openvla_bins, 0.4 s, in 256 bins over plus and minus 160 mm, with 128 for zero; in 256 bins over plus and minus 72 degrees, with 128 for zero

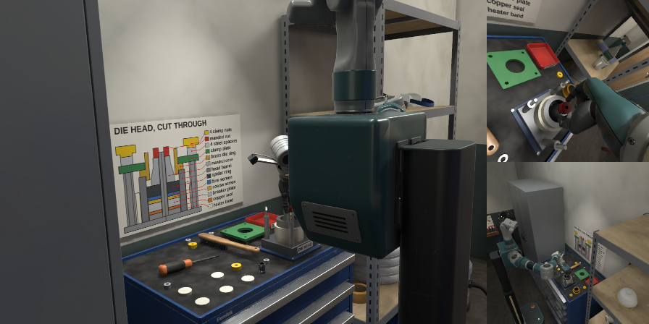R 144 144 1261, 4 99 16, 31 -16 94, 21, tips 15 22 124, 15 72 125, 6 44 68, -10 41 60, -22 40 55. Base. Camera 496, -4 -99 -16

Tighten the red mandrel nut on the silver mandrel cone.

128 127 128 125 51 116 58 128 128 128 128 128 128 128 128 131 128 126 131 129 127 132 128 128 128
